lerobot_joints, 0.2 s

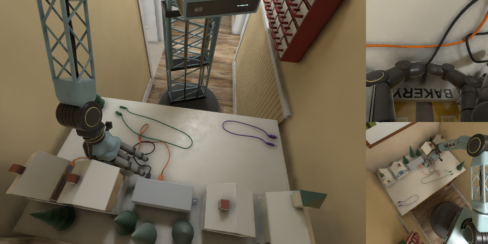R joints 58 66 22 85 -23 26 -103, 652 -508 20, 20 3 -98, 27 96 9, 0, tips 0 -15 159, 30 113 166, 0 8 159, -30 113 166. Torso joints 657. Base. Camera 923 -321 676, -52 15 -84, 24 97 2
{"j1.pos": 58.4, "j2.pos": 66.1, "j3.pos": 22.0, "j4.pos": 84.8, "j5.pos": -23.1, "j6.pos": 26.4, "j7.pos": -103.5, "grip.pos": 0, "thumb_x.pos": 0.0, "thumb_y.pos": -15.2, "thumb_z.pos": 159.0, "index_x.pos": 30.3, "index_y.pos": 113.0, "index_z.pos": 166.3, "middle_x.pos": 0.0, "middle_y.pos": 8.4, "middle_z.pos": 159.3, "ring_x.pos": -30.3, "ring_y.pos": 112.9, "ring_z.pos": 166.4, "t1.pos": 657.0, "forward.pos": 0.0, "left.pos": 0.0, "turn_left.pos": 0.0}

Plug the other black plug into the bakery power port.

{"j1.pos": 58.1, "j2.pos": 66.8, "j3.pos": 22.2, "j4.pos": 83.2, "j5.pos": -23.1, "j6.pos": 27.3, "j7.pos": -103.7, "grip.pos": 0, "thumb_x.pos": 0.0, "thumb_y.pos": -5.5, "thumb_z.pos": 152.9, "index_x.pos": 30.3, "index_y.pos": 105.0, "index_z.pos": 171.3, "middle_x.pos": 0.0, "middle_y.pos": -3.3, "middle_z.pos": 152.3, "ring_x.pos": -30.3, "ring_y.pos": 104.9, "ring_z.pos": 171.3, "t1.pos": 657.0, "forward.pos": 0.0, "left.pos": 0.0, "turn_left.pos": 0.0}
